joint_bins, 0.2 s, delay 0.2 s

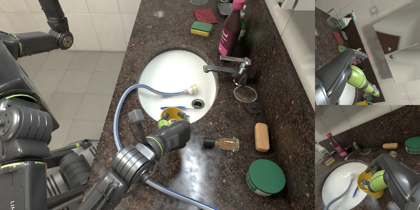R joints 120 123 -105 130 89 -41 67, 376 -399 961, 53 69 -49, 79 -61 0, 11, tips 15 28 124, 16 66 125, 6 43 73, -10 40 65, -22 40 57. L joints 58 19 4 121 66 -84 109, 453 117 1218, 11 -98 17, -98 -8 19, 96, tips 15 12 123, 21 -106 124, 4 -106 125, -13 -107 122, -28 -104 102. Torso joints 280. Camera 138 -654 1463, 36 50 -79, 77 -63 -5

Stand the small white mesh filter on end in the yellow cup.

135 122 140 126 133 113 134 31 128 128 128 128 128 128 128 128 128 128 128 128 128 128 128 127 128 128 129 128 128 128 255 128 128 128 128 128 128 128 128 128 128 128 128 128 128 128 129
